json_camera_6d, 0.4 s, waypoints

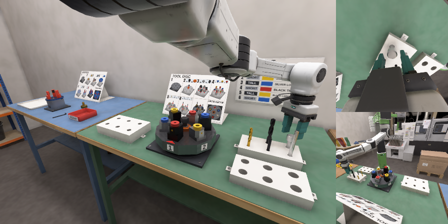R 484 80 603, 4 93 36, 15 35 -92, 45. Base. Camera 415, -4 -93 -36
{"arm": {"position": [0.484, 0.080, 0.603], "rotation": [0.988, -0.089, 0.128, 0.151, 0.349, -0.925], "gripper": 0.045}, "base": [0.000, 0.000, 0.000]}

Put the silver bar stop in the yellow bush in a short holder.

{"arm": {"position": [0.485, 0.098, 0.611], "rotation": [0.988, -0.090, 0.128, 0.151, 0.350, -0.925], "gripper": 0.045}, "base": [0.000, 0.000, 0.000]}
